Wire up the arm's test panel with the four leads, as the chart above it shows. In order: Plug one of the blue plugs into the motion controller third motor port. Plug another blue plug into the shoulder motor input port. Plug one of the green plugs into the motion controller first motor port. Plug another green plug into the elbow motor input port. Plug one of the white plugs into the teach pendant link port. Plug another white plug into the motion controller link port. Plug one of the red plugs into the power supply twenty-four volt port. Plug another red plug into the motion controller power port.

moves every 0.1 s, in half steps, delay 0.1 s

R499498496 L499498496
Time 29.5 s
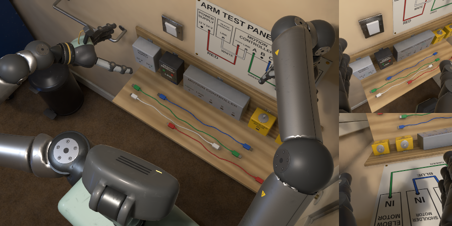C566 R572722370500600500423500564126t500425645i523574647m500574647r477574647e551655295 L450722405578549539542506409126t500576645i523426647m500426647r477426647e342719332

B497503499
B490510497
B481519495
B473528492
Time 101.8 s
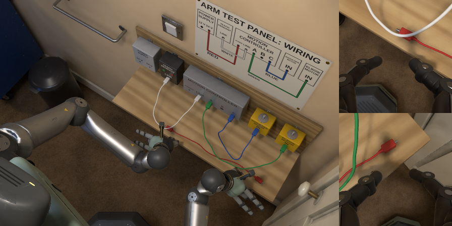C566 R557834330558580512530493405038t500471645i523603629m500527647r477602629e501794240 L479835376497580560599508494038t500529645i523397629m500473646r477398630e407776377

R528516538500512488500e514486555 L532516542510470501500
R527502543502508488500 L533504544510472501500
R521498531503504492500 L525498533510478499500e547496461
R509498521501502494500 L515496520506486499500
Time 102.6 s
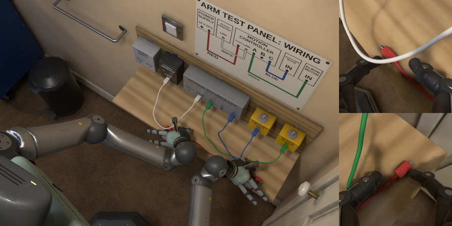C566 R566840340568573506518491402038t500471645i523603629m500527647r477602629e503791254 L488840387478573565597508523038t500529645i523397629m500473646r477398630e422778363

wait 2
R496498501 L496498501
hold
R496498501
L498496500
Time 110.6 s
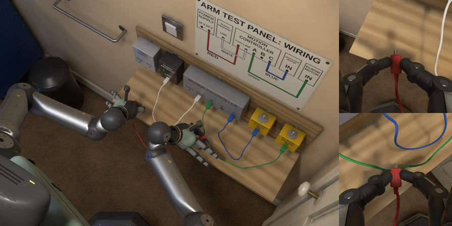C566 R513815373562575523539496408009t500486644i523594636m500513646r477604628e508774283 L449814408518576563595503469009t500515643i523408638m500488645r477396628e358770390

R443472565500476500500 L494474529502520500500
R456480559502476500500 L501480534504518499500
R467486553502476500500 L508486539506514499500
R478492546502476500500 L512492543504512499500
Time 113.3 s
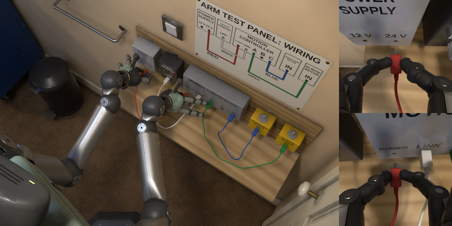C566 R499813412542573554582495443009t500486644i523595636m500513646r477604628e476783293 L458814440537573557581505441009t500515643i523407637m500488645r477396628e397802333

Li500494495
hold
Li500494495
Li500494495
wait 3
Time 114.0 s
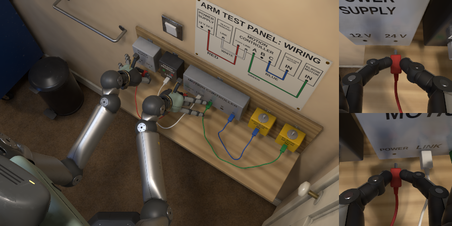C566 R499813412542573554582495443009t500486644i523595636m500513646r477604628e476783293 L458814440537573557581505441009t500515643i523403634m500488645r477396628e397802332

Li500494495
hold
Li500494495
Li500496496
hold
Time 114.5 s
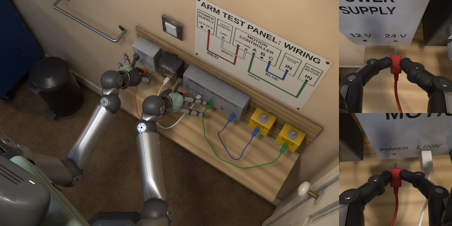C566 R499813412542573554582495443009t500486644i523595636m500513646r477604628e476783293 L458814440537573557581505441009t500515643i523398629m500488645r477396628e397802332

Li500499499
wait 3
Ri500506495
hold
hold
Ri500506495
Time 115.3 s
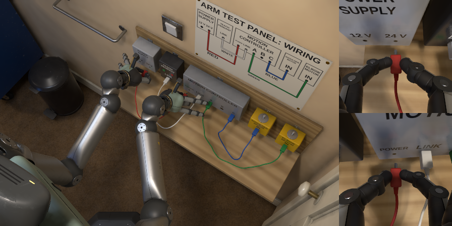C566 R499813412542573554582495443009t500486644i523597634m500513646r477604628e476783293 L458814440537573557581505441009t500515643i523396628m500488645r477396628e397802333

Ri500506495
hold
hold
hold
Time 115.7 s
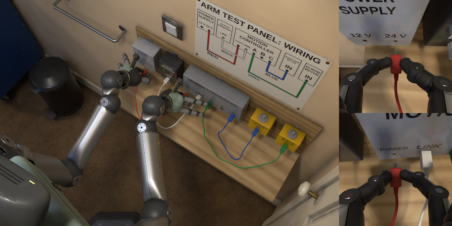C566 R499813412542573554582495443009t500486644i523603629m500513646r477604628e476783293 L458814440537573557581505441009t500515643i523396628m500488645r477396628e397802332

hold
R503498504e505494505 L504498501500496500500
R506498511e506488511 L509500507502492502500
R508498511e504488512 L510500511
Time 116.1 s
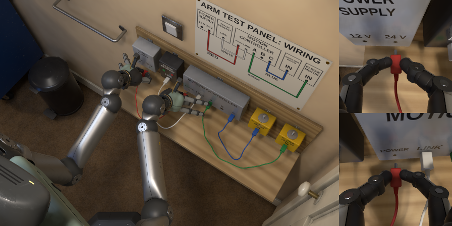C566 R499813413543573554582495442009t500486644i523604628m500513646r477604628e477783294 L458814440536573558582505443009t500515643i523396628m500488645r477396628e397802333

R505498507e503490510 L507498509
R505498505e501492508 L507496505
R507498505 L507498503
R507498505 L505498505
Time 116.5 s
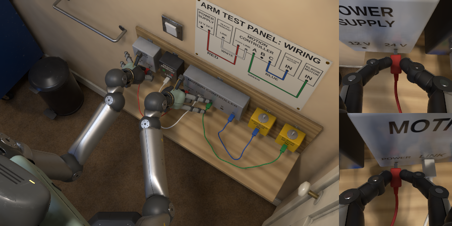C566 R500813416542573554582495442009t500486644i523604628m500513646r477604628e478781295 L460815443535573559583506444009t500515643i523396628m500488645r477396628e397801337

R505498507 L505498507
R505500505 L505500505
hold
hold
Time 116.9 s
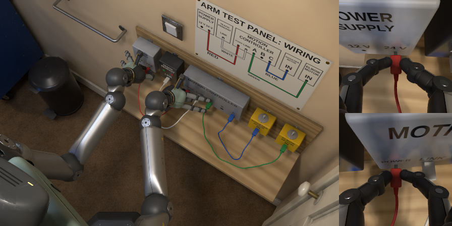C566 R501813417543573554582495442009t500487644i523604628m500513646r477604628e477780297 L460814443535573559583506444009t500515643i523396628m500488645r477396628e398801337

hold
L503500504
R505500505 L505500505
R507500509e507494505 L507502509
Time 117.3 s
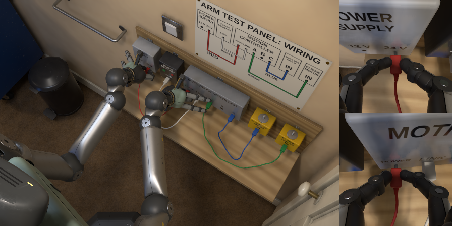C566 R501813417543573554582495442009t500487644i523604628m500513646r477604628e477780297 L461814443535573559583506444009t500515643i523396628m500488645r477396628e398801337

R510500511e509492507 L508502511
R510502511e507492507 L508502511
R510502513 L508504513
R512504512 L510504515
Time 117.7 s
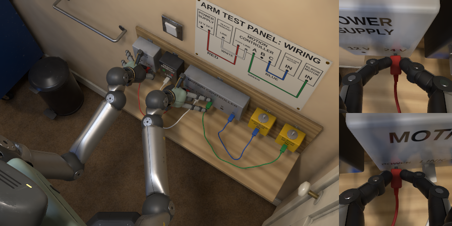C566 R501813417543573553582495442009t500487643i523604628m500514646r477604628e479779298 L461814444535573559583506444009t500514643i523396628m500488645r477396628e399800338

R512504512
R510504513
R505502505 L505502507
R502500500 L500502500
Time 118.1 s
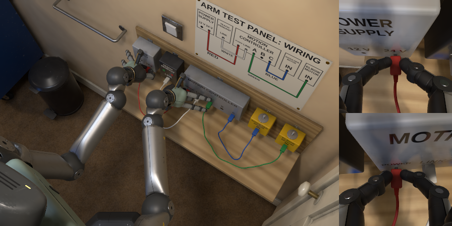C566 R501813417542573553582495442009t500487643i523604628m500514646r477604628e479778298 L461814444534573559583506444009t500514643i523396628m500488645r477396628e399800339

R502498498 L500500498
R502498498
hold
hold
